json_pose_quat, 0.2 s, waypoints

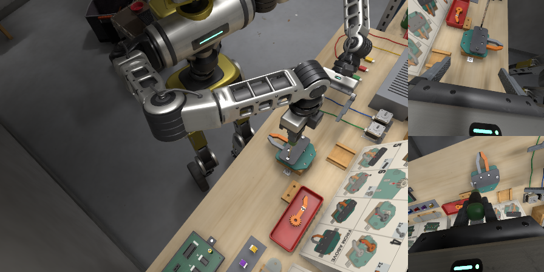R 427 55 233, 1 1 -100, -30 96 1, 29. L 364 225 119, 26 -72 -65, -94 -34 0, 110. Base. Camera 661 -258 881, -49 14 -86, 50 85 -15
{"right": {"position": [0.427, 0.055, 0.233], "rotation": [0.006, -0.149, 0.989, 0.005], "gripper": 0.029}, "left": {"position": [0.364, 0.225, 0.119], "rotation": [0.241, 0.744, -0.520, 0.343], "gripper": 0.110}, "base": [0.000, 0.000, 0.000]}

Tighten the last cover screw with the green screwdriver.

{"right": {"position": [0.424, 0.062, 0.240], "rotation": [0.004, -0.300, 0.954, 0.006], "gripper": 0.000}}
